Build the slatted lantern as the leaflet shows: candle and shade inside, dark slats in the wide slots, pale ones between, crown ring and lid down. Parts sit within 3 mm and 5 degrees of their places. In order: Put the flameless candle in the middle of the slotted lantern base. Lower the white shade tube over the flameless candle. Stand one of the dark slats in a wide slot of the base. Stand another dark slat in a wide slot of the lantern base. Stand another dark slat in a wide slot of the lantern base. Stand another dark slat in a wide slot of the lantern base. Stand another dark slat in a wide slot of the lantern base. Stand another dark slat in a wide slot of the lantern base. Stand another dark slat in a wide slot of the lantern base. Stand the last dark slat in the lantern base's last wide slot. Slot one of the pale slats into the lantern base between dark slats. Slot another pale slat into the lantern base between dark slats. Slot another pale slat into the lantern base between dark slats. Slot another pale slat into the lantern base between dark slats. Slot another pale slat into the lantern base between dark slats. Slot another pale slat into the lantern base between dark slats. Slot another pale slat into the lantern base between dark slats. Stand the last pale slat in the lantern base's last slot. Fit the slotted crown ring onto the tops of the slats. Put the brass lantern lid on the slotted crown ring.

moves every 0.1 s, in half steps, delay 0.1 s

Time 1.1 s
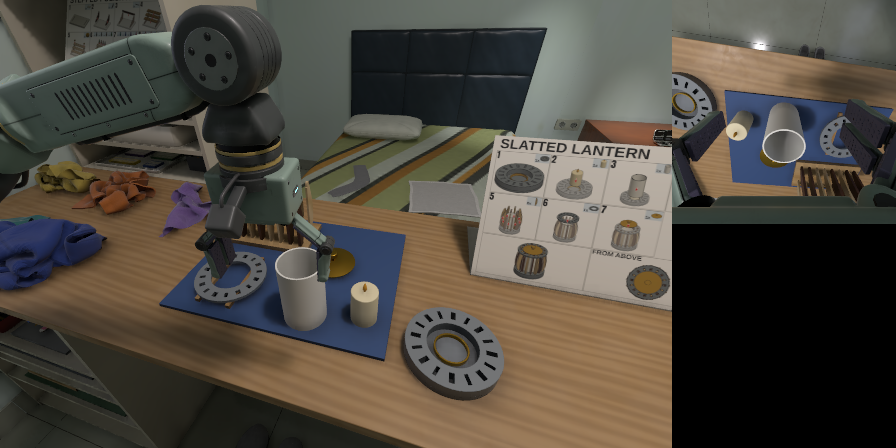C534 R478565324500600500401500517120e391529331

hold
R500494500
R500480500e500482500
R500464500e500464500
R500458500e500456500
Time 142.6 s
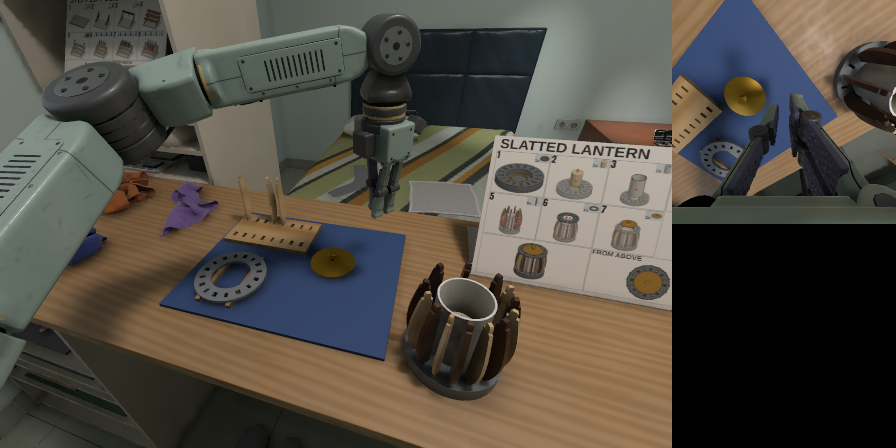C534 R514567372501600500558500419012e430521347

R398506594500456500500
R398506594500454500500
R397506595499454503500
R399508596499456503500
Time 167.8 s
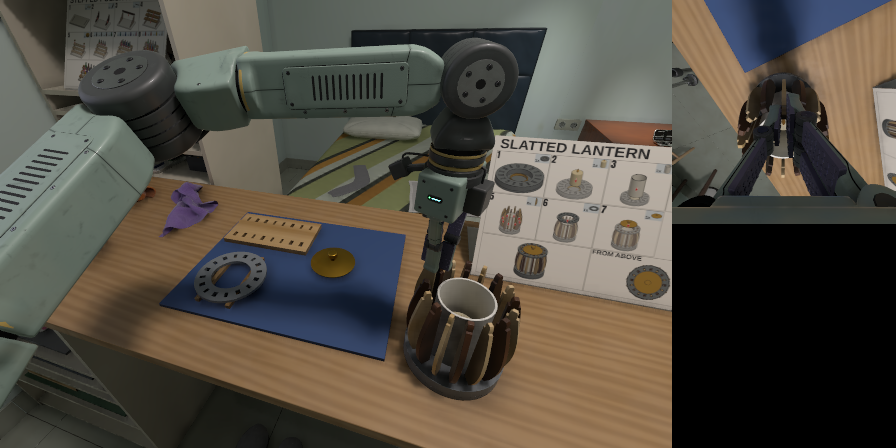C534 R535573338500600500565500576005e444518344

R500526500
R500528500
R498520501
hold
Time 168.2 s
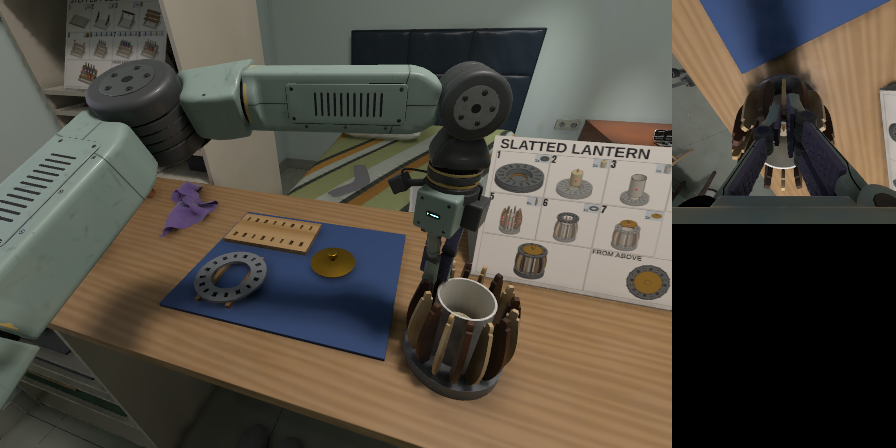C534 R535579338500600500565500576005e445520345

hold
R500502500
R500502500500500500514
R500502500500500500503
hold
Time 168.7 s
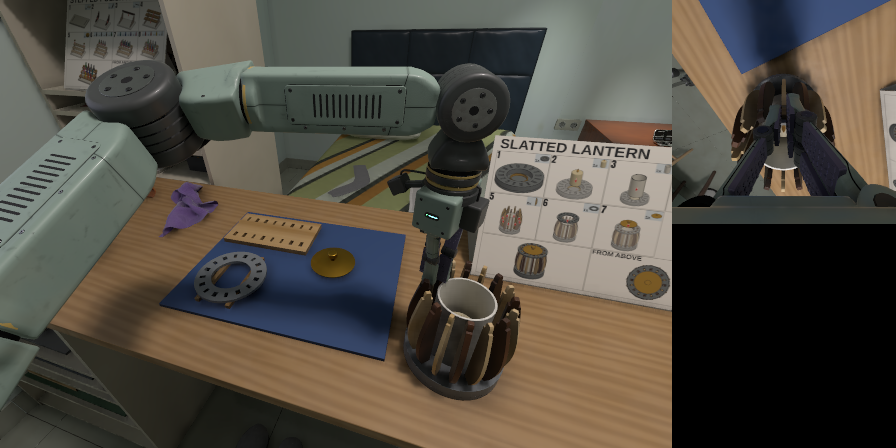C534 R534579338500600500565500576005e444521345

hold
hold
hold
R500480500
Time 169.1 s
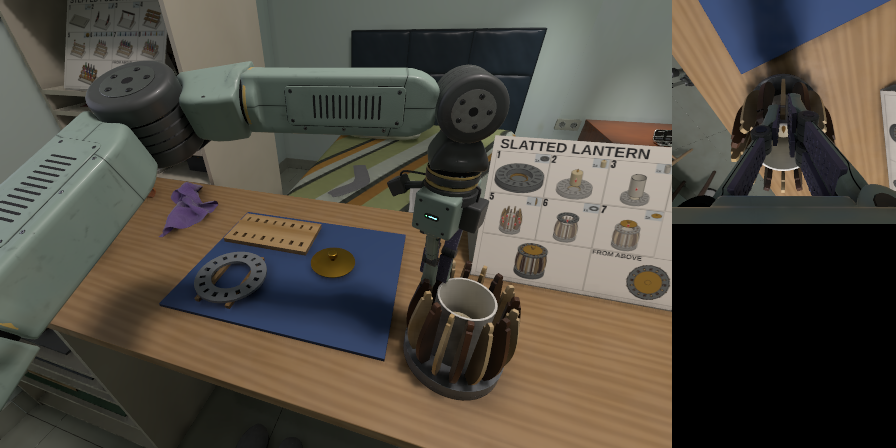C534 R534579338500600500565500576008e444521345

R498464501500500500540
R489460505500500500540
R475472513500500500540
R447490528500500500540
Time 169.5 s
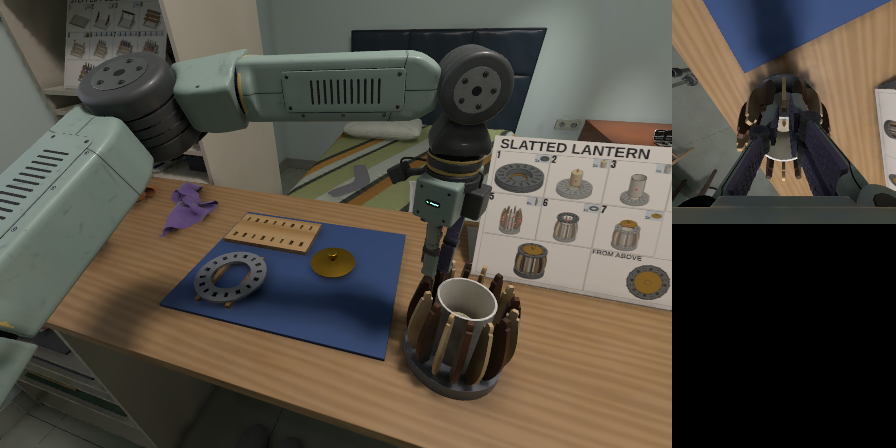C534 R534573339500600500565500576015e443518344

R421504540e419506517
R403520549500506500500
R393532555500512500500
R389538557499518503500
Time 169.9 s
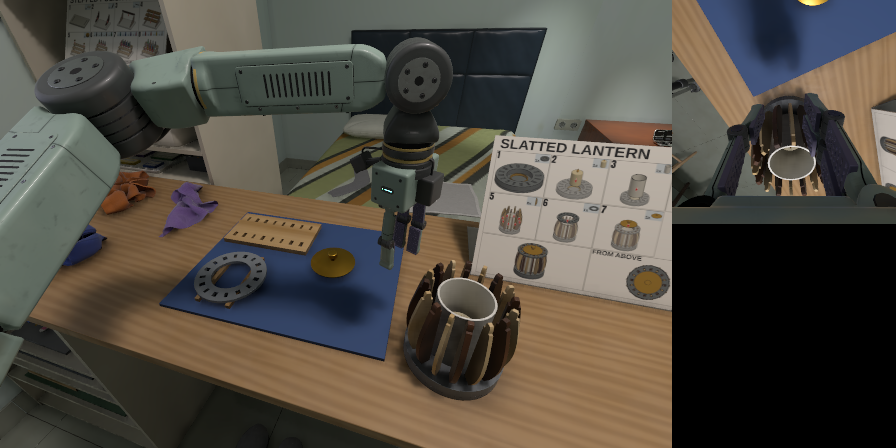C534 R519574346501600500566499575049e428519347

R390538554499520503500
R393540555498522501500
R393542555500522500500e401540493
R390542554501522502500
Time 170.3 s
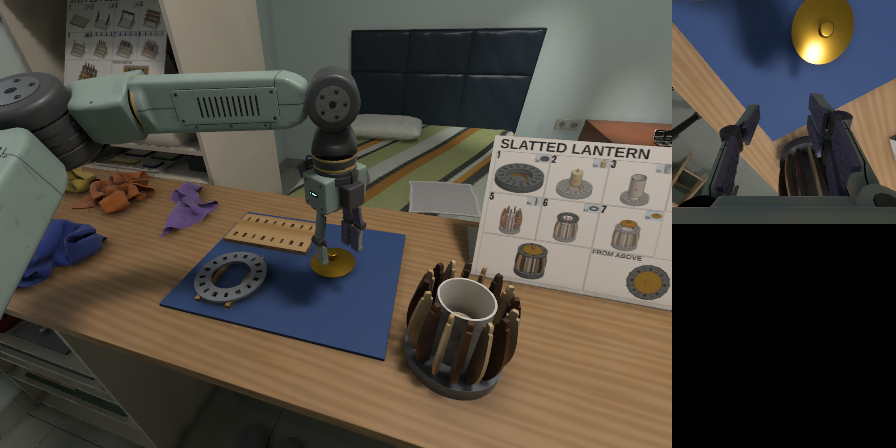C534 R495582358501600500576500565055e405524347

R390540554501522502500
R390540554500522500500
R392540553500520500500
R404538546499514503500
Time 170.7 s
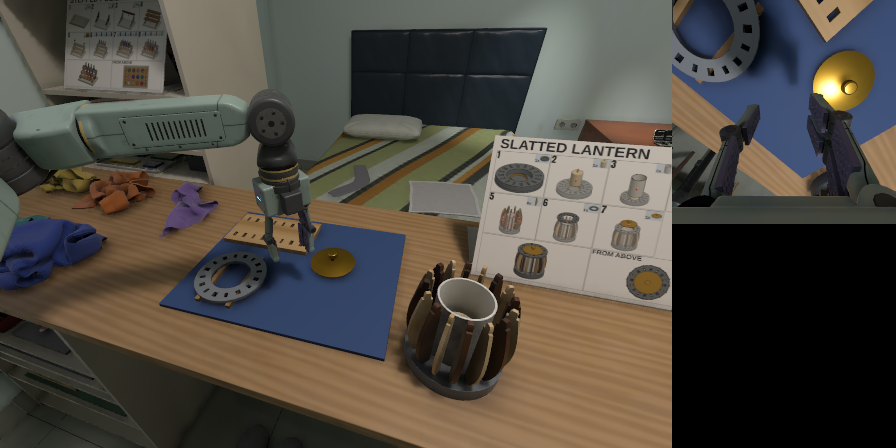C534 R472591370501600500586499551055e385532343

R418532539499508503500
R440526528501504502500
R462518519
R484510508
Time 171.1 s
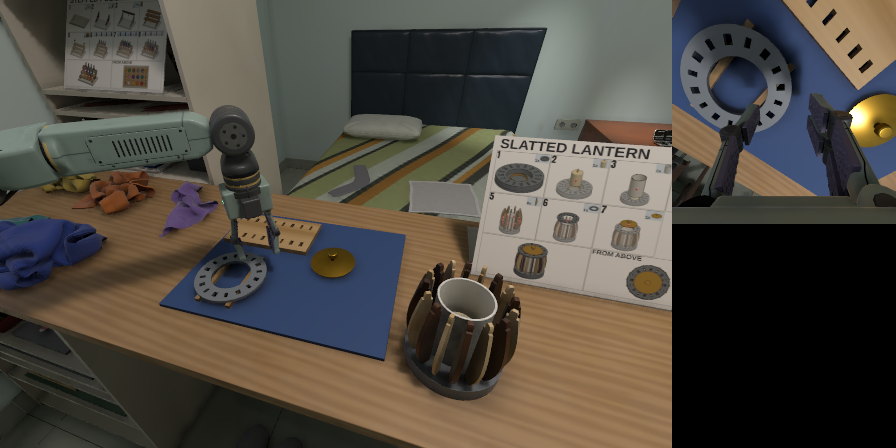C534 R455597378500600500589500545055e373537338

R495504503
R500500500
hold
R501502502
R504516502
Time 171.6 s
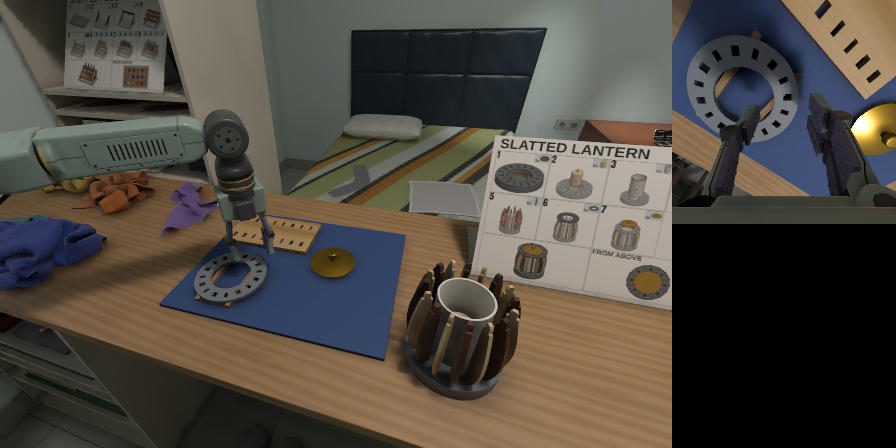C534 R452599379500600500589500545055e372537337

R506530506
R505540504
R501542502
R500534500
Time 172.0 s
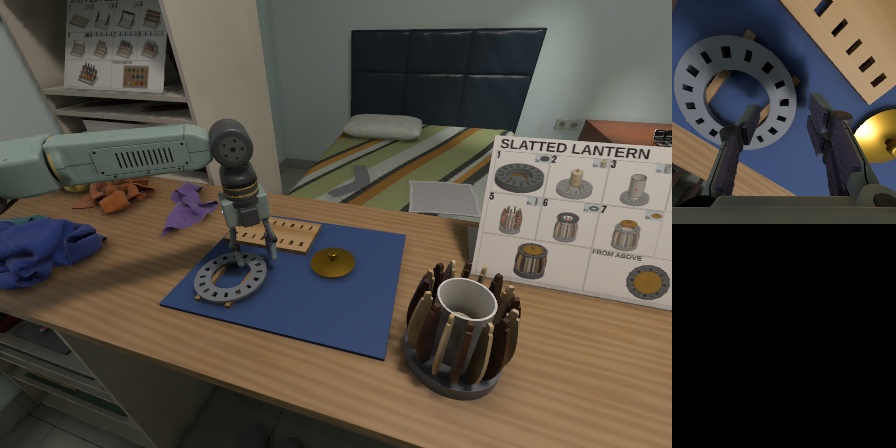C534 R453604380500600500589500545055e373540338

R500522500
R500510500
R500504500
hold
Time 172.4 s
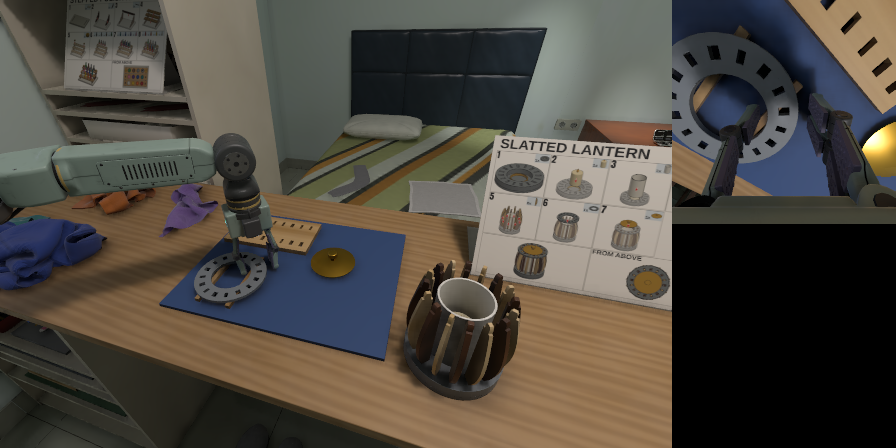C534 R453609380500600500589500545055e373542339

R500500500500500500460
R500500500500500500460
R500500500500500500460
R503502501500500500460
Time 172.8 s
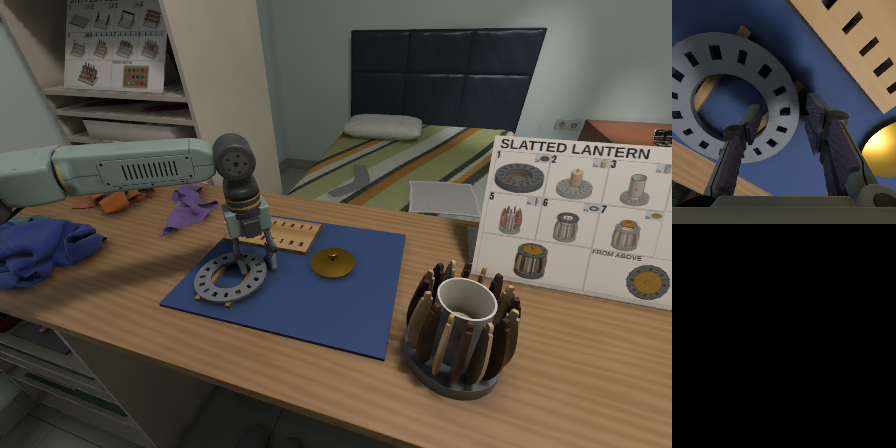C534 R453609380500600500589500545046e373542339

R503502501500500500460
R503502501500500500466
hold
hold
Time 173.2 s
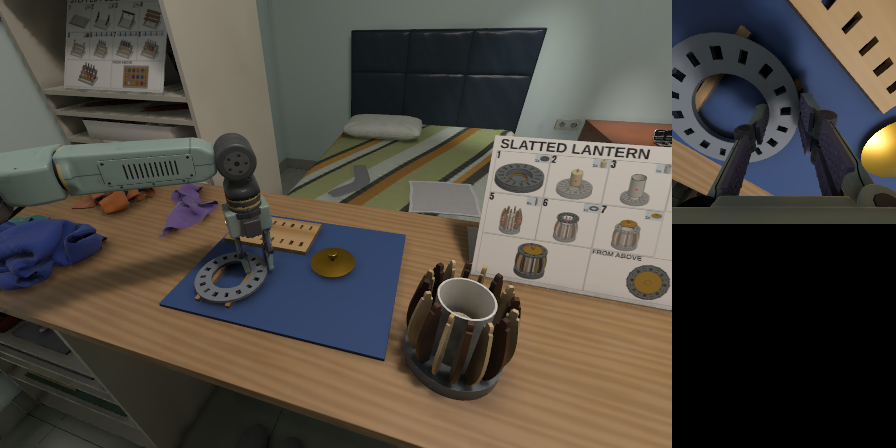C534 R453609380499600500589501545034e373542339

hold
hold
R500482500
R504462500e499492498
R521444492e512480504
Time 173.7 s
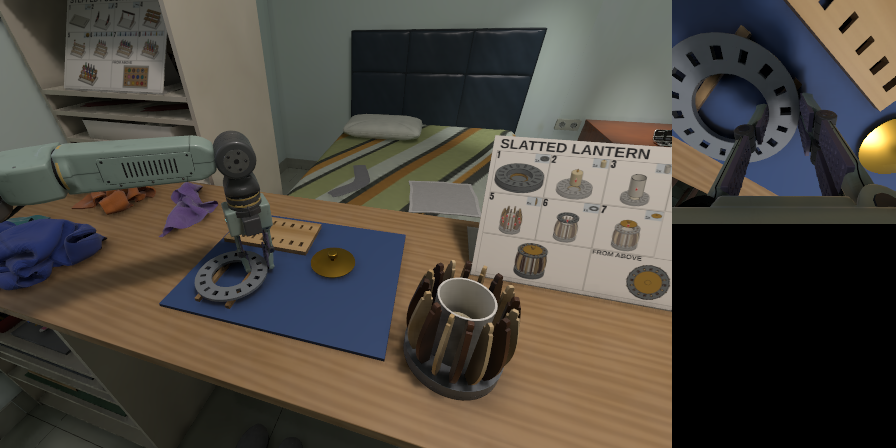C534 R453607380500600500589500545034e373541339

R547436480500500500500
R576432467500502500500
R598436458
R611440452
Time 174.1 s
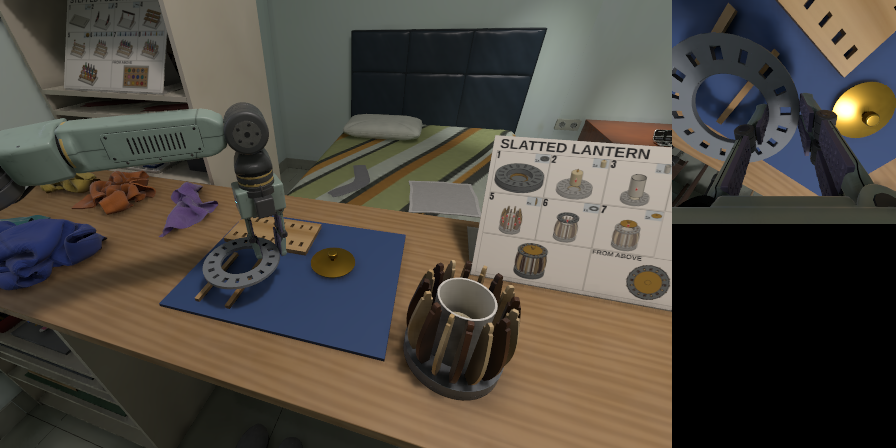C534 R465594375500600500590499544034e379536341

R615444450500502500500
R615448450
R616450449
R618450448498502501500
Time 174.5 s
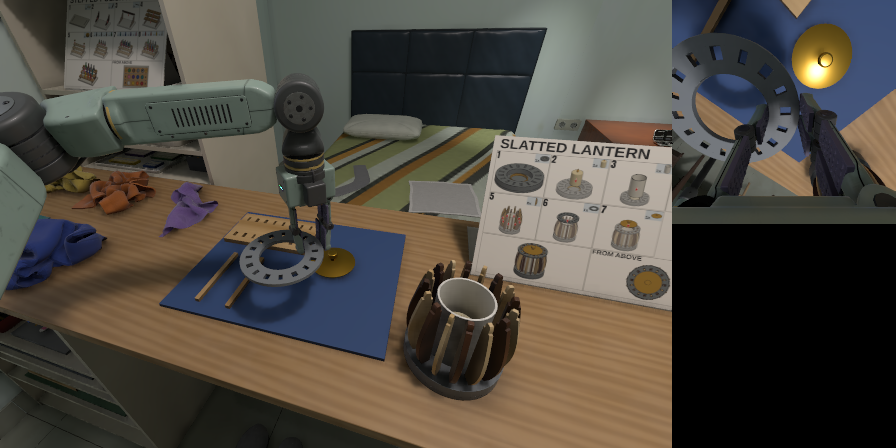C534 R489583364500600500590500544034e397528347

R616452449500502500500e611478508
R620452447
R616458449500502500500
R618466448
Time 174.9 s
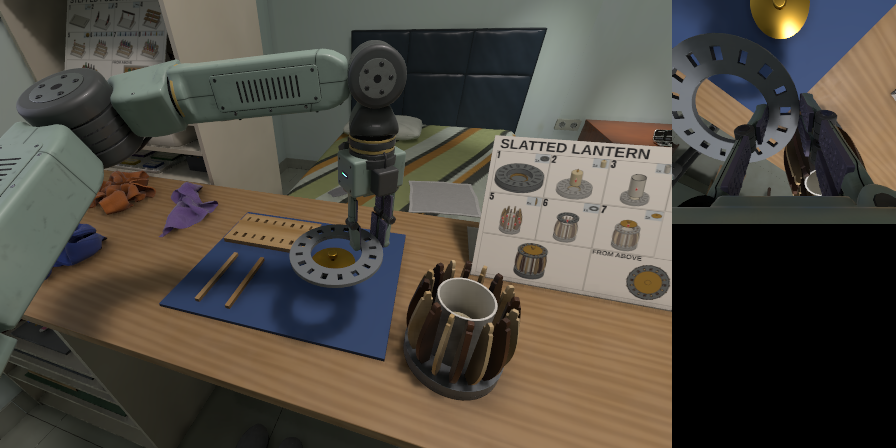C534 R514573353500600500590500543034e421523349

R621478448
R624492449
R625504451501502497500
R613512455
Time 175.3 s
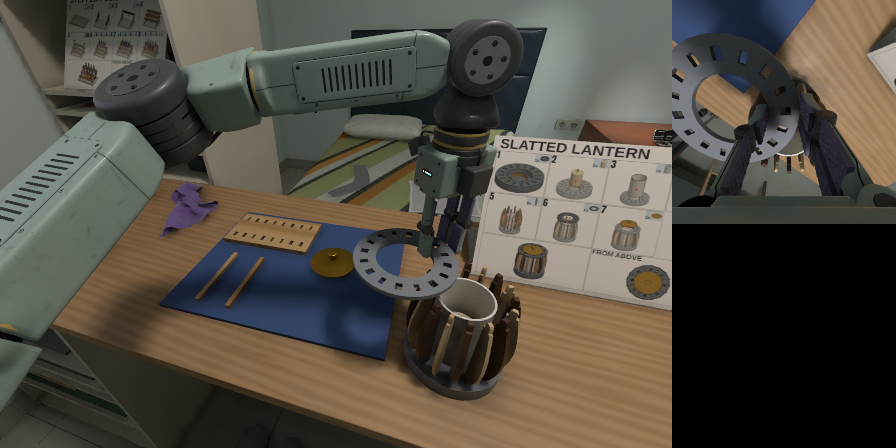C534 R540569342499600499591501542034e447520344

R596514461
R569514474502500499500
R544512484
R518508496
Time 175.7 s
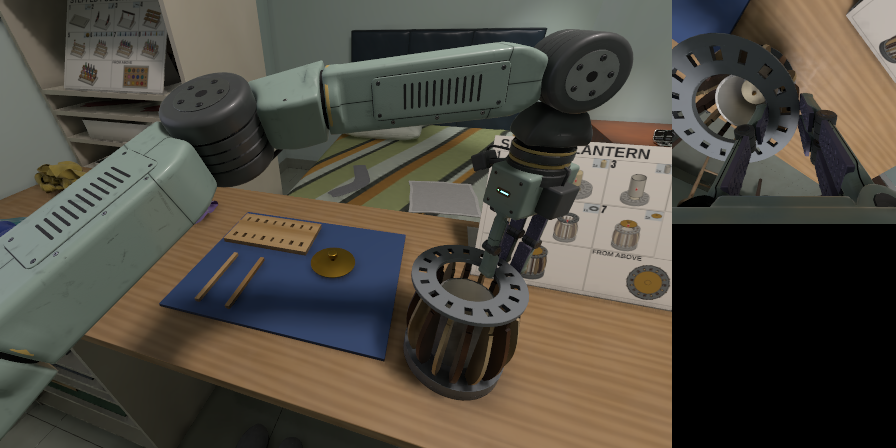C534 R559572335500600500591500541034e469523335

hold
hold
hold
R497504499
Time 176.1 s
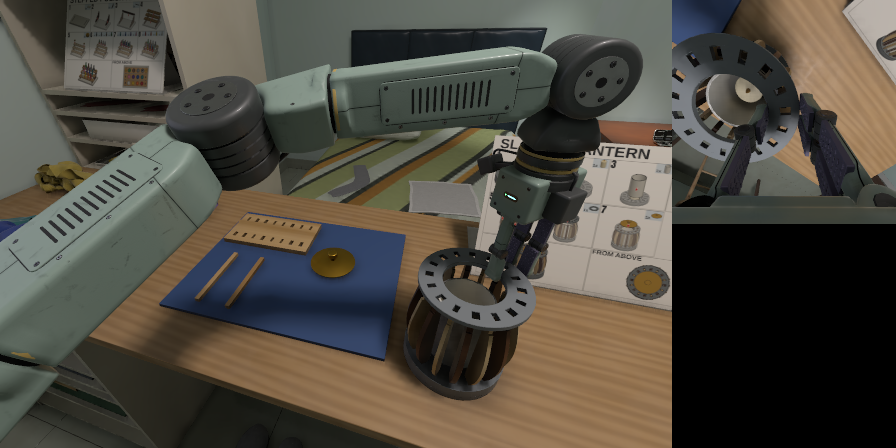C534 R559572335501600500591499541034e469524335

R496510500
R497514499
R497514499498502501500
R499514498
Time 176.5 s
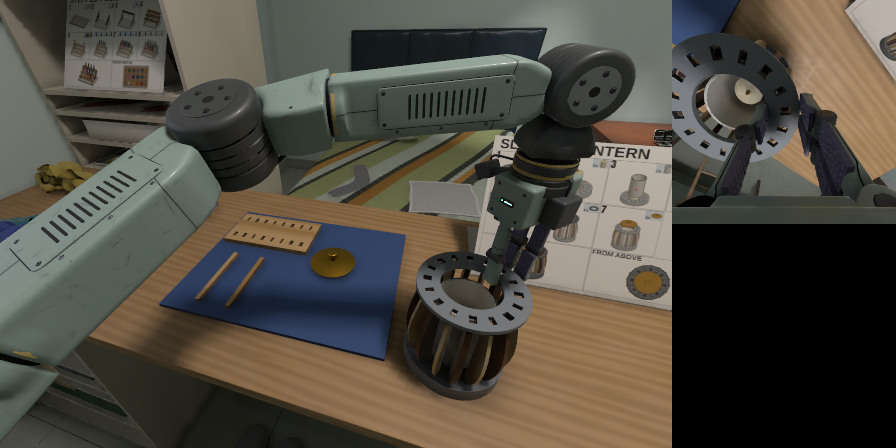C534 R559575335500600500591500541034e469525336

R500514500
R500512500
R500508500
hold
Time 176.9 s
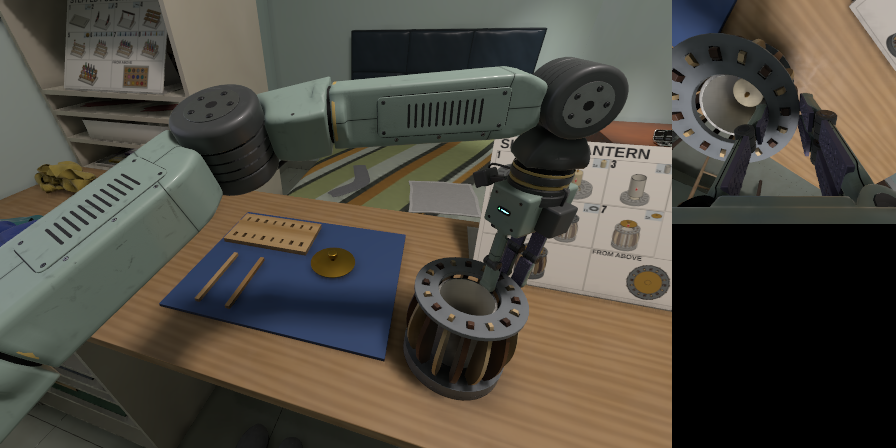C534 R559578335500600499591500540034e469526336

R500504500
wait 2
R501504502502500499515
R501504502502500499511
R500504500
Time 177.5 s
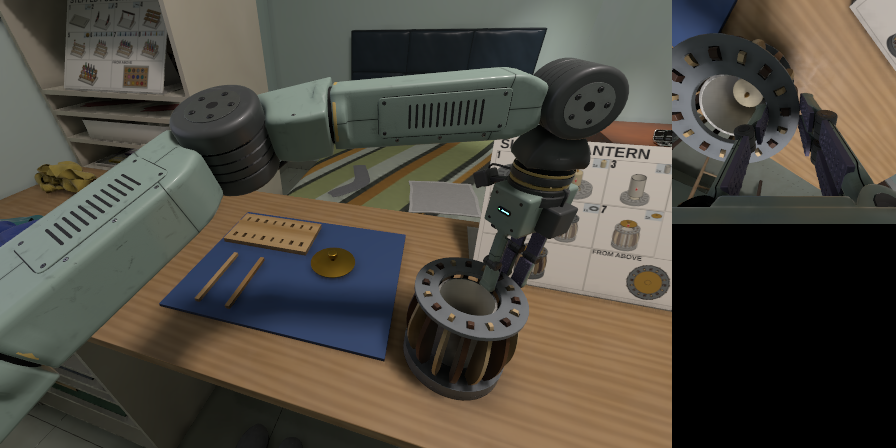C534 R559578335500600500591500540039e469526336

hold
hold
hold
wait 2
R500478500
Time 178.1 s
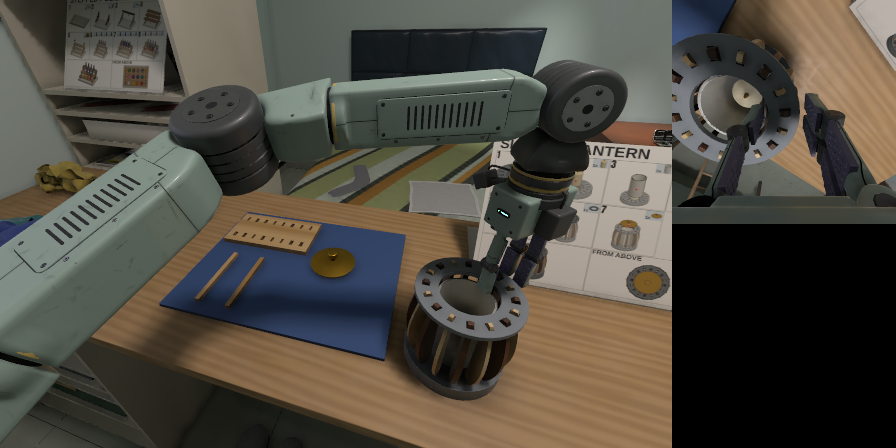C534 R559578335500600500591500540045e469526336

R498458501
R491454508
R478462518
R454478540
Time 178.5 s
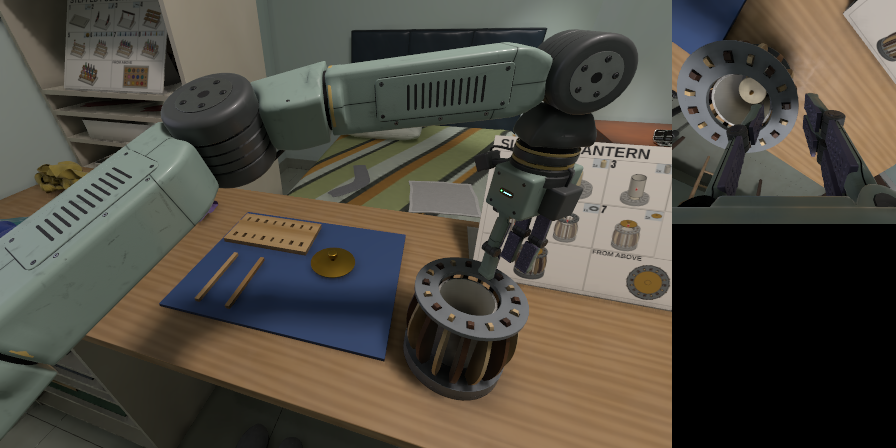C534 R557571336500600500591500540045e468523335

R429492561
R411510577e414508544
R404524584
R399536587
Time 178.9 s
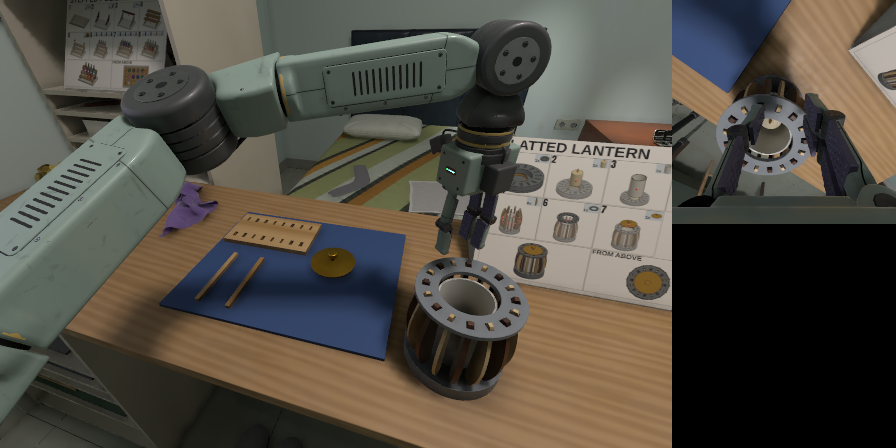C534 R542570349501600500591499540045e455522341

R399542580
R398552575
R401560571
R401564569
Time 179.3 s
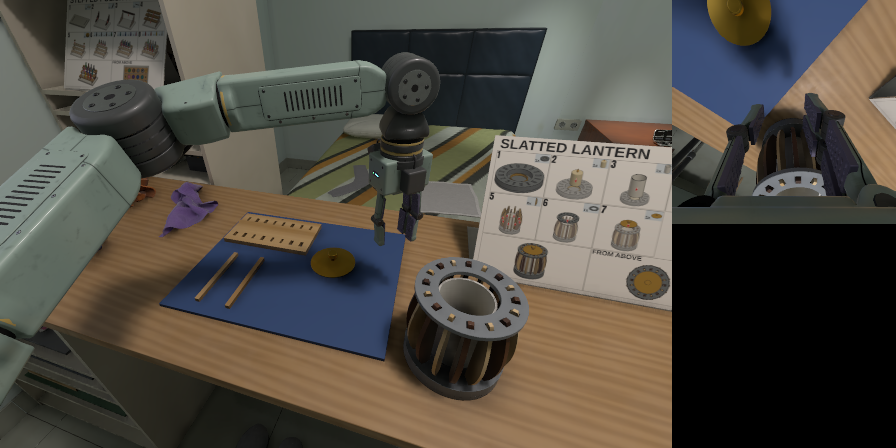C534 R521580366501600500591499540045e434526349

R402562566
R409558562
R426550551
R443542538
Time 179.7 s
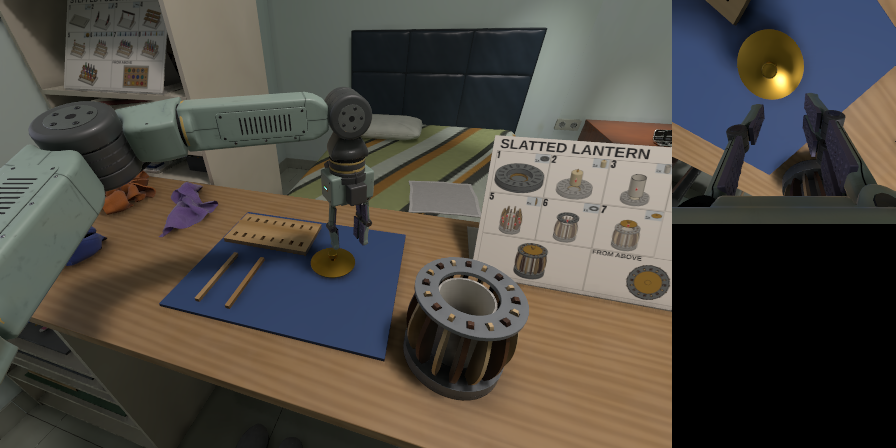C534 R501592379501600500591499540045e416532351

R464530525
R486512511
R493504504
hold
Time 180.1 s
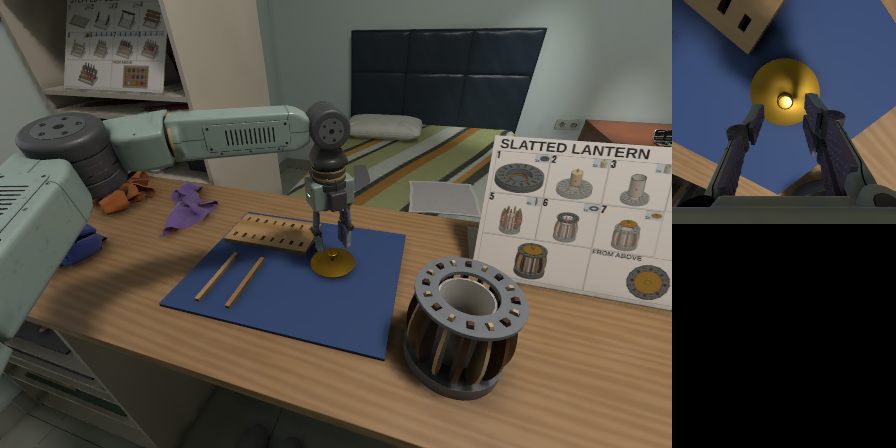C534 R495598383500600500592500540045e410535351

R500500500
R503502501
R504514502
R503528505
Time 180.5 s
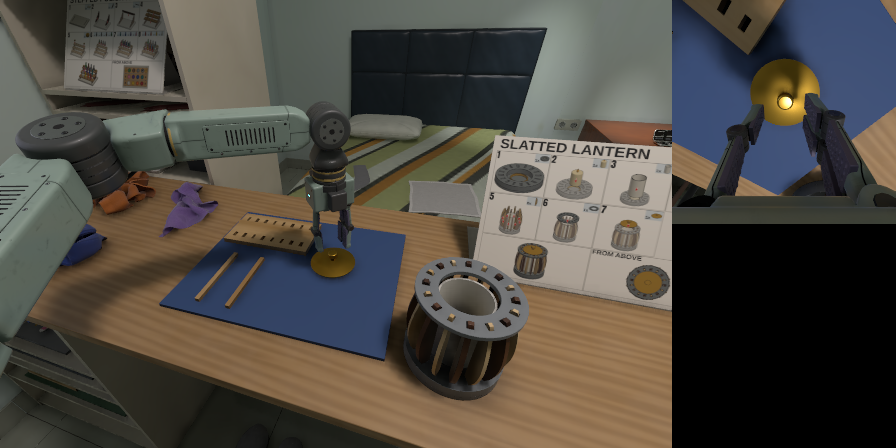C534 R495598384500600500591500540045e410535351

R503538505
R502538503
R500530500
R499520498
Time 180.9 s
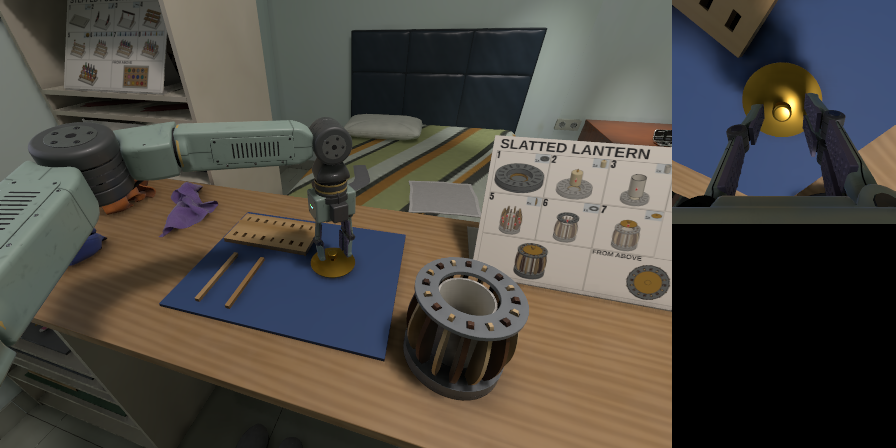C534 R495606384500600500591500540045e411539352

R500510500
hold
hold
R500500500500500500460
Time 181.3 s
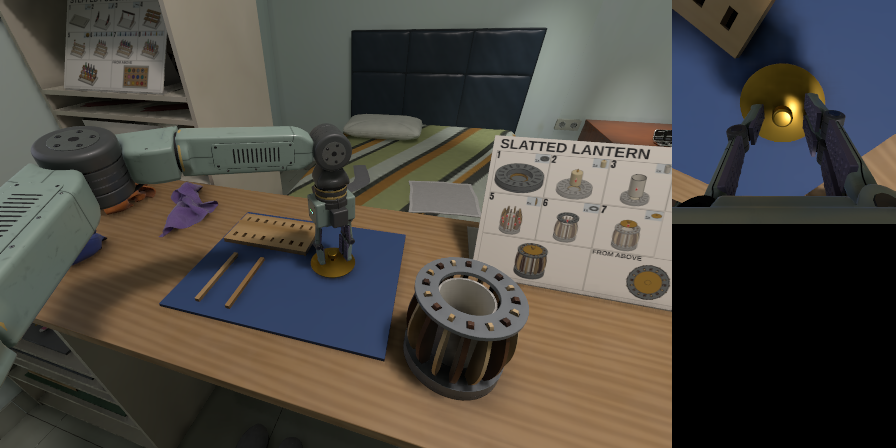C534 R495607384500600500591500540045e411540352

R500500500500500500460
R500500500500500500460
R500500500500500500462
hold
